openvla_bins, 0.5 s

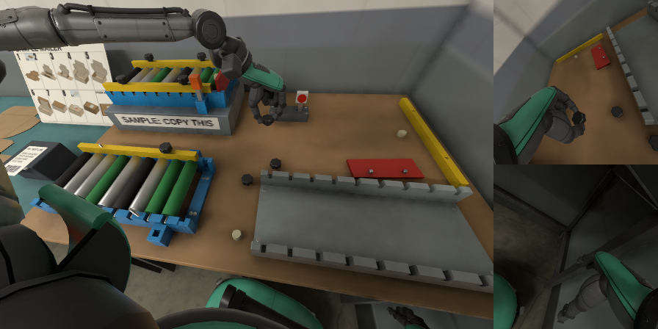R 370 436 442, 7 63 78, 40 -73 55, 96, tips 15 -12 123, 21 106 124, 4 106 125, -13 107 122, -28 104 102. L 53 -120 450, 7 62 78, -97 24 -9, 13, tips 15 -28 124, 15 -67 125, 6 -45 62, -10 -42 56, -22 -42 51. Base. Head 24 42. Camera 1244, -7 -63 -78

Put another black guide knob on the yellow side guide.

128 128 128 128 128 128 255 128 128 128 128 128 128 128 128 128 128 128 128 128 128 128 48 141 110 127 108 103 0 128 128 128 128 128 128 128 128 128 128 128 128 128 128 128 128 128 128 128 128
